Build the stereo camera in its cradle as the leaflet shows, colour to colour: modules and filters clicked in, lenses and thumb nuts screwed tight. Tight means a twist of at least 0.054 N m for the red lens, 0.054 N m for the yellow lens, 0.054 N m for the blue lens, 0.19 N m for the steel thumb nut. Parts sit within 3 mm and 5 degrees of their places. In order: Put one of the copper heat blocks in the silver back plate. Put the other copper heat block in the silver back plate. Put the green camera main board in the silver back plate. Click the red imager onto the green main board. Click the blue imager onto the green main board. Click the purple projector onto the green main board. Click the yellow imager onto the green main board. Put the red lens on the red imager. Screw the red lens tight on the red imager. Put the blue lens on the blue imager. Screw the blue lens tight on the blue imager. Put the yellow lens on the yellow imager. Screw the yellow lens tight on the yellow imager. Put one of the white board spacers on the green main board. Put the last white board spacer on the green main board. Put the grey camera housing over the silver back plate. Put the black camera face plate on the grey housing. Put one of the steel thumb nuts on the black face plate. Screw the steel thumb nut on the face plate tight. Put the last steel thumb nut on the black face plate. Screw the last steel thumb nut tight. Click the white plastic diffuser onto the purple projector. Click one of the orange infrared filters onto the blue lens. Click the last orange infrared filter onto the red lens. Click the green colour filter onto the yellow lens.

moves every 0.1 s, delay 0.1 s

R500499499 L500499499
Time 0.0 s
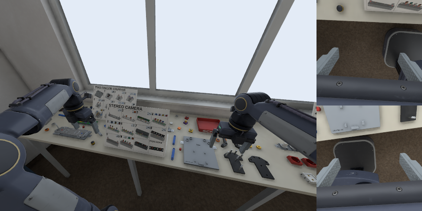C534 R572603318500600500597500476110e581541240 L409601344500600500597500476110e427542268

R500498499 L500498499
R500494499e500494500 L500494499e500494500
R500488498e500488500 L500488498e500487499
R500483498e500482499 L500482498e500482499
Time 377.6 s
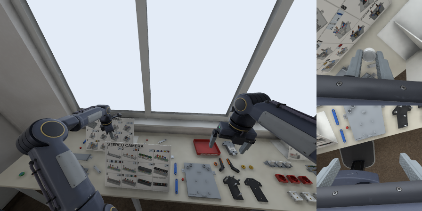C534 R572604318500600500597500476110e581541240 L413653377500600500555500417024e409567305

L442501480500480501500
L444503479500482501500e486504487
L445506477500483500500
L446508475500484500500
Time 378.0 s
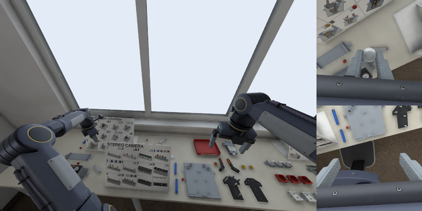C534 R572603318500600500597500476110e581541240 L384655368500600500579500439024e401568297

L447510473500486501500
L450513471500488501500
L450515469500488500500
L451518468500490500500
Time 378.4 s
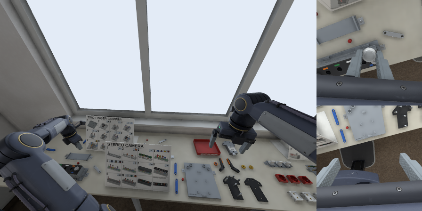C534 R572603318500600500597500476110e581541240 L360661356500600500590500456024e395572292

L456521468501492500500
L462523469500494501500
L467525471500495501500
L478522481
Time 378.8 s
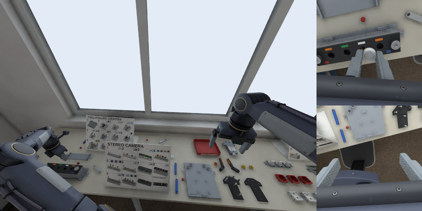C534 R573603318500600500597500476110e581541240 L343672343500600500594500466024e388579289

L490516489
L497508495
hold
L501499499500499500500
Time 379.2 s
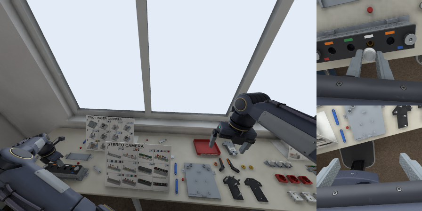C534 R573603318500600500597500476110e581541240 L340676340500600500594500466024e387581288

hold
hold
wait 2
L501499498
L502499498e498501496
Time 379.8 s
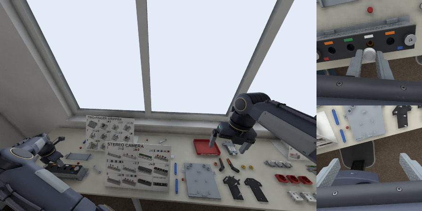C534 R573603318500600500597500476110e581541240 L340676340500600500594500467024e387581288

hold
hold
hold
L501507499
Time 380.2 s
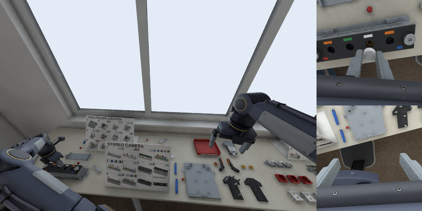C534 R573603318500600500597500476110e581541240 L340676340500600500594500467024e386582287

L501516499
L501521499
L501520499
L501515499
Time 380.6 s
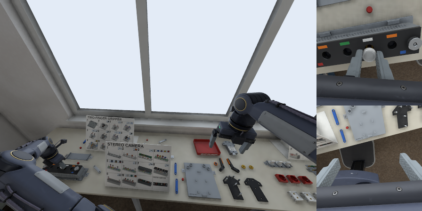C534 R573603318500600500597500476110e581541240 L341685340500600500594500467024e384586289

L501508499
L501506499
L501505499
L501503499
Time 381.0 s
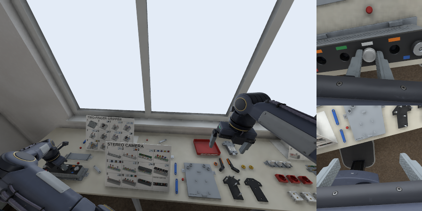C534 R573603318500600500597500476110e581541240 L341688340500600500594500467024e384588289

hold
hold
L501500499
L501498499
L501497499
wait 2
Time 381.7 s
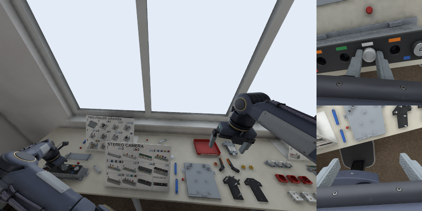C534 R573603318500600500597500476110e582541240 L341688340500600500594500467024e384588289

L501497499500500500515
L501497499500500500512
hold
hold
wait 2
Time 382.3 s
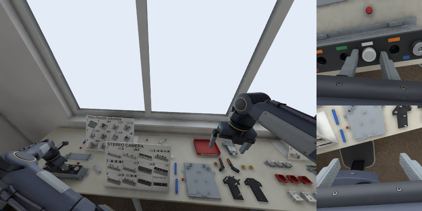C534 R573603318500600500597500476110e581541240 L341688340500600500594500467036e384588289

L500494499
L501483498
L509475497
L523475495
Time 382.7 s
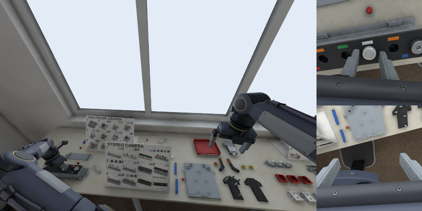C534 R573603318500600500597500476110e582541240 L341683340500600500594500467036e386583288

L538481492
L551488489
L557496485
L559501483
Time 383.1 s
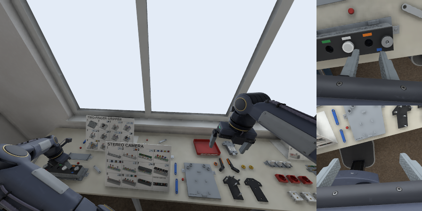C534 R573603318500600500597500476110e581541240 L359677337500600500594500467036e394568284

L558504482
L559507482e517481495
L558508482e515485497
L558508482e516487501
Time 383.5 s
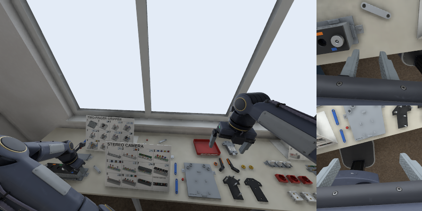C534 R572603318500600500597500476110e581541240 L384680329500600500594500467036e402559282

L558507482e516488504
L558507483
L559506484
L559505485
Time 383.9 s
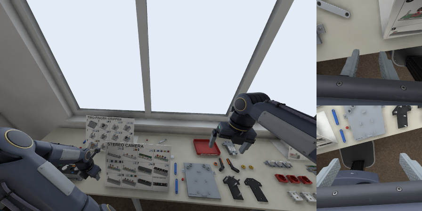C534 R572603318500600500597500476110e581541240 L410683322500600500594500467036e410555286

L558502486
L559499487
L560496489e519497517
L561493491
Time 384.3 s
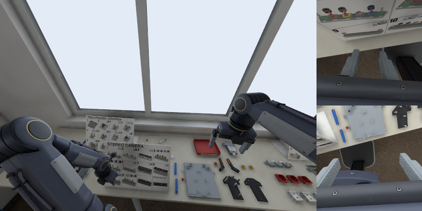C534 R572604318500600500597500476110e581541240 L436684316499600500594501466036e419552293

L558489494
L557484497
L553480500
L548477504
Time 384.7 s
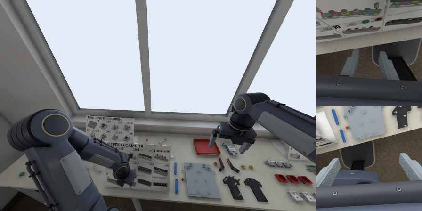C534 R572604318500600500597500476110e581541240 L461678314499600500594501466036e428550298

L538479505
L525484505
L515490503
L506496501
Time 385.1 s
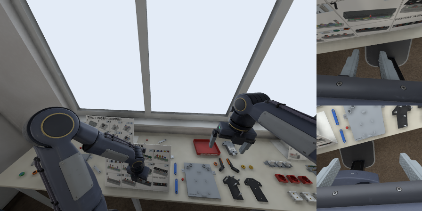C534 R572604318500600500597500476110e581541240 L475670316499600500594501467036e432549298

hold
hold
hold
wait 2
L498500500
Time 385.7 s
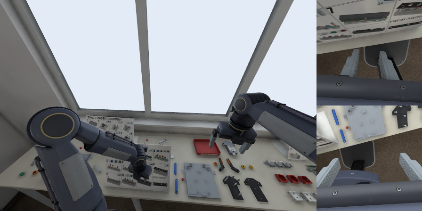C534 R572604318500600500597500476110e581541240 L476670316500600500594500467036e432549298

hold
hold
hold
B501497499
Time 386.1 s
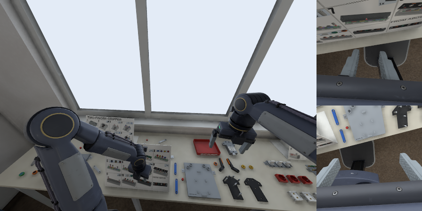C534 R572604318500600500597500476110e581541240 L476670316500600500594500467036e431549298

B503487494
B505473487
B507461481
B509450476
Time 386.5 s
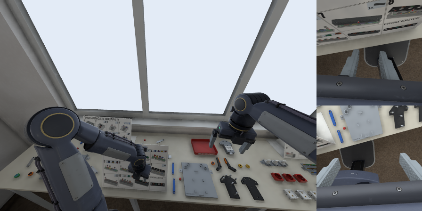C534 R573603318500600500597499476110e585541239 L477670316500600500594500467036e436549298

B511444473
B511443472
B510444472
B509448474
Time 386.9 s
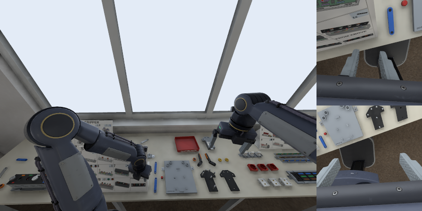C534 R572604318500600500597500476110e583541239 L475670316500600500594500467036e434549298

B509455478
B507467484
B504480490
hold
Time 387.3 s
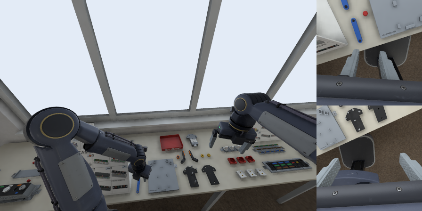C534 R572604318500600500597500476110e580541240 L475670316499600500594501467036e431549298

hold
hold
hold
hold
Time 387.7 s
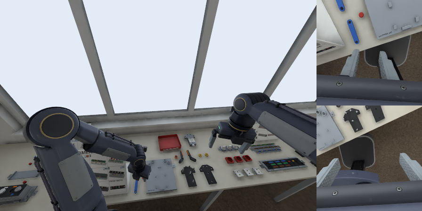C534 R572603318500600500597500476110e581541240 L476670316500600500594500467036e432549298

hold
hold
L507502508
L516505518
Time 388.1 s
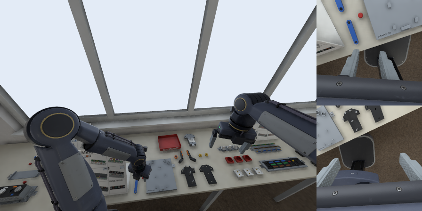C534 R572604318500600500597500476110e581541240 L476670317500600500594500467036e432550299

L525511529
L531516537
L534517541
L535514541
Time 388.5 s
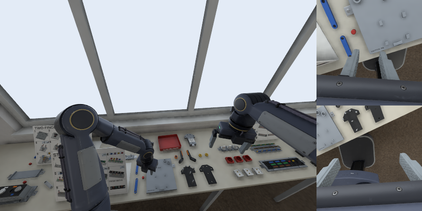C534 R572604318500600500597500476110e581541240 L488676331500600499594500467036e441559315

L537511540
L540510540e526529529
L541508538e526529525
L542507537e530529521
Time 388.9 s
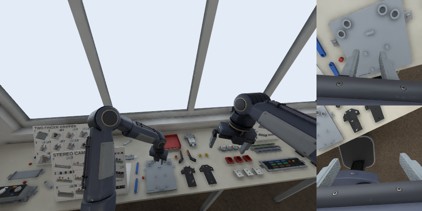C534 R572604318500600500597500476110e581541240 L505681349499600499594500467036e453571328

L546507535e534529518
L547508532e536531516
L544509528
L536509524
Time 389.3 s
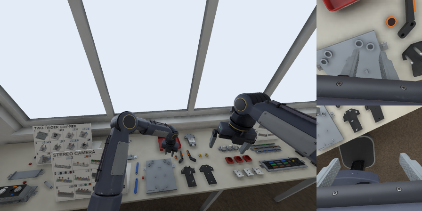C534 R572604317500600500597500476110e581541239 L525685364499600499594500467036e468585334

L526508517
L516507509
L507504504
hold
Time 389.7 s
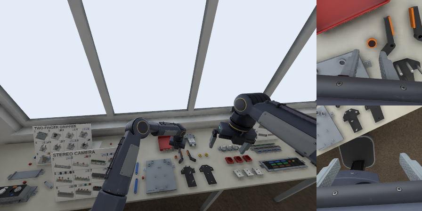C534 R572604317500600500597500476110e581541239 L535688370499600500594500467036e476592336

hold
hold
L500509498
L500521496
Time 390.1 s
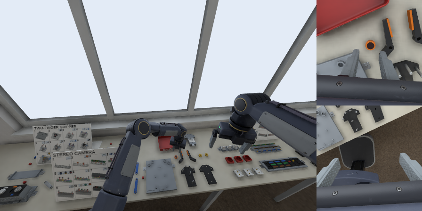C534 R572604317500600500597500476110e581541239 L535690370500600500594500467036e476593336

L500530495
L500532495
L499526497
L499517498
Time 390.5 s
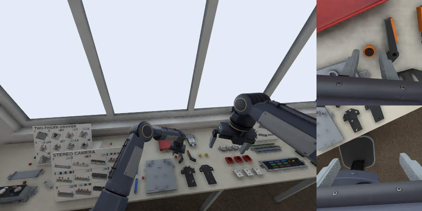C534 R572604317500600500597500476110e581541239 L536703369500600500594500467036e479600337

L499508499
hold
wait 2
L500499499500500500464
hold
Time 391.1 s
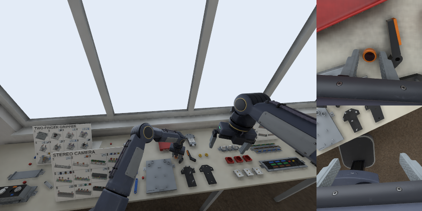C534 R572604317500600500597500476110e581541239 L536705369500600500594500467036e480601338

hold
hold
hold
hold
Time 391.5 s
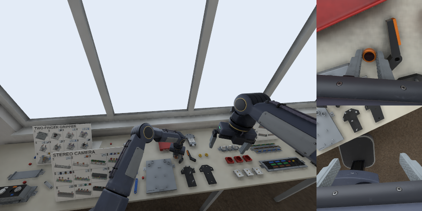C534 R572604317500600500597500476110e581541239 L536705369500600500594500467024e480601338

L499494499
L499485499e495494500
L500474499
L499466500
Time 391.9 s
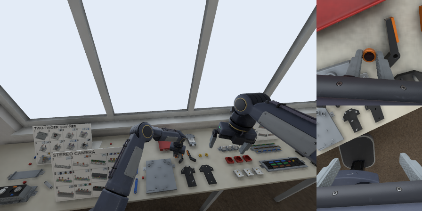C534 R572604317500600500597500476110e581541239 L536699368500600500594500467024e478598337

L499467499
L499476499
L500486499
L500493499
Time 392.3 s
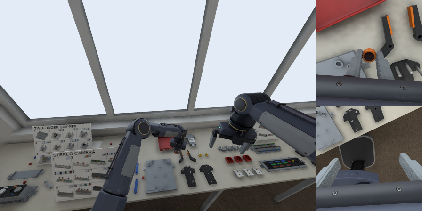C534 R572604317500600500597500476110e581541239 L536689369500600500594500467024e476591335

hold
hold
hold
L495491494
L491480487500501500500
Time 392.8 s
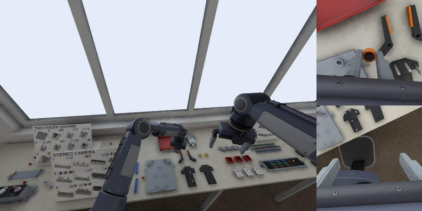C534 R572604317500600500597500476110e581541239 L535688368500600500594500467024e475589335

L487468479500502500500
L483461473500503500500e476466487
L480458469500504500500e472465484
L479459467499505500500
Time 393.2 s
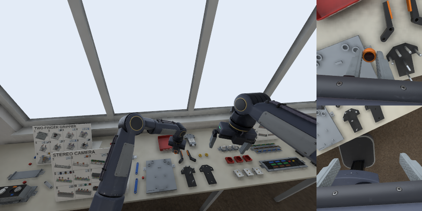C534 R572604317500600500597500476110e581541239 L529674359500600501593500463024e465574329

L478460466499506500500
L478462466499507501500
L480463468500506501500
L484468474500505500500
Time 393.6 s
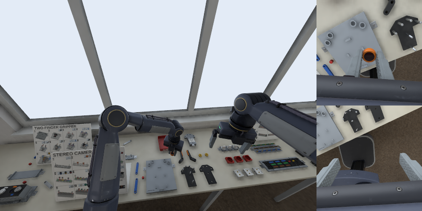C534 R572603317500600500597500476110e581541240 L520657345500600500589500455024e454560318

L489475481
L493484488499502500500
L496492494
hold
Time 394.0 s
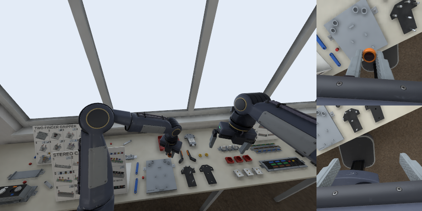C534 R572603318500600500597500476110e581541240 L516647338500600500587500451024e449555313

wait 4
L500499499
hold
hold
hold
B499502501
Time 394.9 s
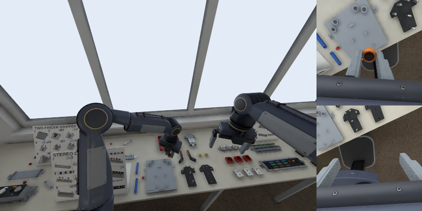C534 R572603318500600500597500476110e581541240 L516647337500600500587500451024e449555313

B497510503
B493520507
L496499499500500500500 B488531511
B485540514
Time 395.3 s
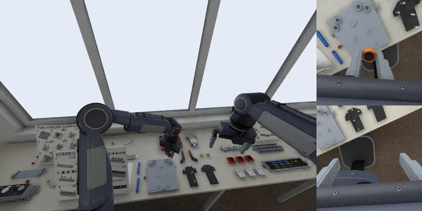C534 R572604317500600500597500476110e577541239 L515647337500600500587500451024e445555312

B482547516
B479553518
L499500499 B478556520
B478560521
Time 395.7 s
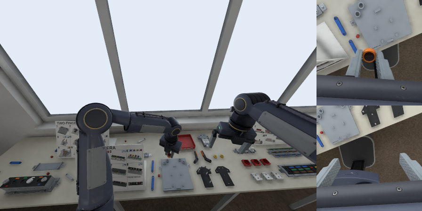C534 R572603317500600500597500476110e577541240 L516647337500600500587500451024e445555312

B477560521
B477560521
B478557520
B480552518
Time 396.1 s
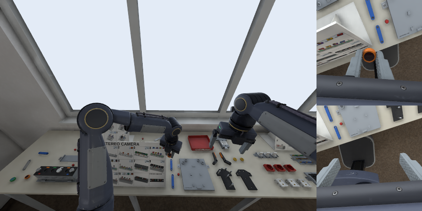C534 R572603318500600500597500476110e578541240 L516647337500600500587500451024e446555312

B483545516
B487536513
B490528510
B494517506
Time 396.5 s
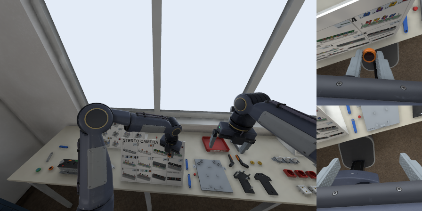C534 R573603318500600500597500476110e580541240 L517647337500600500587500451024e449556313

B497508503
B498507502
B497515505
B495527508
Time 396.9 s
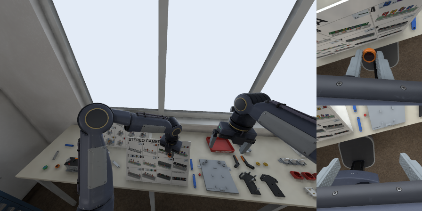C534 R572604318500600500597500476110e578541240 L516647337499600500587501451024e447556313

B493537512
B492545515
B490553517
B489558519
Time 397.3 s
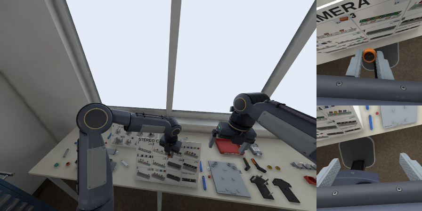C534 R572603318500600500597500476110e577541240 L516647337500600500587500451024e445555313

B488563521
B488563521
B487563521
B488561520
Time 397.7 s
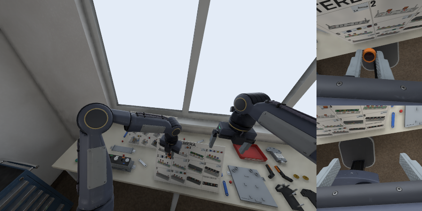C534 R572604317500600500597500476110e577541240 L516647337500600500587500451024e445555312

B489556518
B491549516
B492542514
B494533511
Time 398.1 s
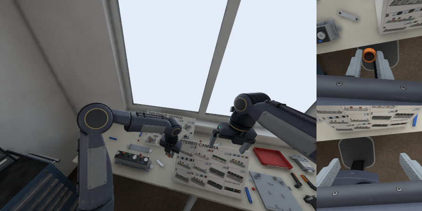C534 R572603318500600500597500476110e579541240 L516647337500600500587500451024e447556313

B496521507
B498511503
hold
hold
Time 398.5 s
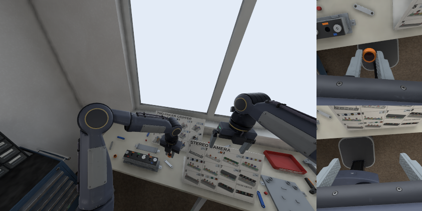C534 R573603318500600500597500476110e582541240 L517647337500600500587500451024e451556313

hold
hold
L492502502500503500500
L485507506500507500500
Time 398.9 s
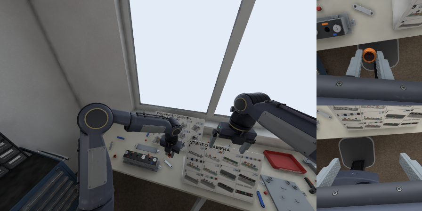C534 R572603318500600500597500476110e581541240 L516647337500600500587500450024e449556313

L477516511500511500500
L470523515500514500500
L465528518500516500500
L463530518501518500500
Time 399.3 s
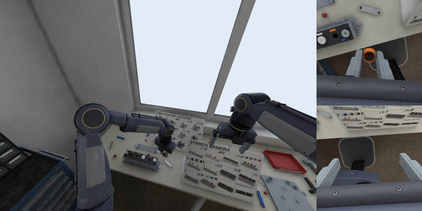C534 R572603318500600500597500476110e581541240 L505656343500600500576500435024e442559316

L464530518501517500500
L466529517500516500500
L472526514500514500500e483517511
L477523511501511500500
